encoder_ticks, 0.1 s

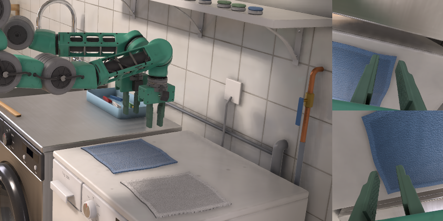R joints -7 13 54 32 137 124 54, 574 -169 94, 0 0 -100, -100 1 0, 30. L joints -24 32 46 13 143 112 76, 576 -16 94, 0 0 -100, 100 -2 0, 30. Torso joints 363. Base. Camera -390 -1582 669, 56 78 -29, 82 -56 7
1972,2197,2665,2417,3603,3458,2665,30,1779,2411,2576,2200,3678,3323,2912,30,363,0,0,2048

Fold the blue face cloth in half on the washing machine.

1977,2198,2666,2416,3601,3459,2660,30,1776,2423,2565,2198,3682,3319,2918,30,363,3,-11,2048
